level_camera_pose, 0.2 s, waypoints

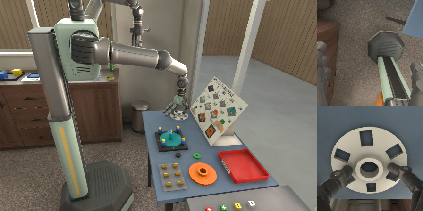R 170 672 1113, 0 100 0, -97 -1 -26, 55, tips 0 -37 144, 23 100 131, 0 35 146, -23 103 129. L -139 281 1368, 0 100 0, 34 0 -94, 126, tips 0 76 145, 23 -74 147, 0 -74 147, -23 -74 147. Base. Camera 696, 2 48 88, 100 -4 0
R542668528500600500403499474055t500500500i500500500m500500500r500500500 L465570592500600500534500406126t500500500i500500500m500500500r500500500 B500500500

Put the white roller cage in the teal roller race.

R542668528500600500403499474045t500507501i500502498m500493501
